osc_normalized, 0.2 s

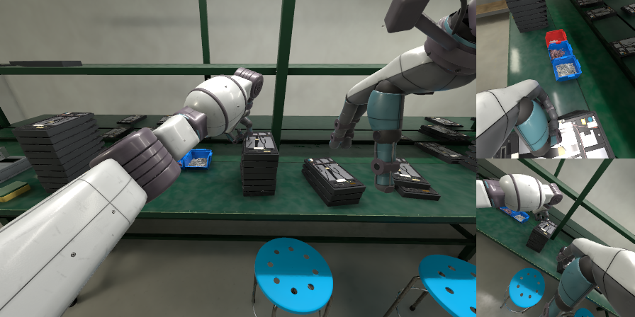R 568 -197 355, 0 0 -100, 100 0 0, 119, tips 21 -13 152, 30 130 154, 6 130 155. L 1039 -7 193, 34 -44 -83, 9 -86 50, 0, tips 24 -46 133, 28 -66 136, 9 -55 84. Camera 269 2 507, 88 2 -47, 2 -100 0

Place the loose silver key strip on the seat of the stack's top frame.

[0.000, 0.000, 0.000, 0.000, 0.000, 0.000, -1.00, 0.000, 0.000, 0.000, 0.000, 0.000, 0.000, 0.000, 0.000, 0.000, 0.000, 0.000, 0.000, 0.000, 0.000, 0.000, 1.00, 0.000, 0.013, -0.001, -0.003, -0.013, -0.001, 0.000, 0.000, 0.007]
